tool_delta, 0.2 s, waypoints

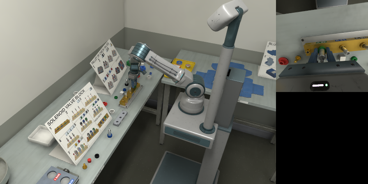R -15 1096 1550, 0 100 0, -43 0 -90, 29. Base. Camera 1148, 1 60 80, 100 -1 0

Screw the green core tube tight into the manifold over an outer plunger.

R500500499500500542488
